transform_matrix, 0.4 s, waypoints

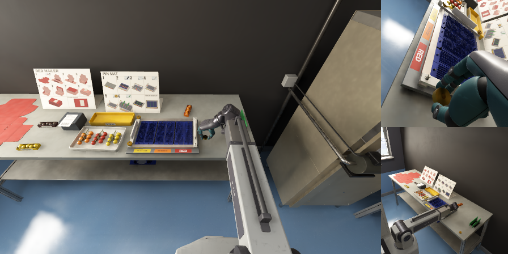R 655 102 112, 0 0 -100, 24 97 0, 21, tips 15 28 121, 23 64 123, 7 65 122, -8 29 71, -17 29 64. Base. Head 1 46. Camera 35 173 832, 70 2 -72, 3 -100 0
matrix: -0.971 0.238 0.002 0.655 0.238 0.971 -0.002 0.102 -0.002 -0.002 -1.000 0.112; gripper: 0.021; thumb: 0.015 0.028 0.121; index: 0.023 0.064 0.123; middle: 0.007 0.065 0.122; ring: -0.008 0.029 0.071; little: -0.017 0.029 0.064
base: 0.000 0.000 0.000
head: 0.025 0.800

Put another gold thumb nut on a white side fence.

matrix: -0.988 0.153 0.001 0.661 0.153 0.988 0.006 0.157 0.000 0.006 -1.000 0.096; gripper: 0.006; thumb: 0.016 0.044 0.116; index: 0.022 0.055 0.121; middle: 0.006 0.057 0.119; ring: -0.008 0.029 0.069; little: -0.015 0.029 0.066
head: 0.027 0.800
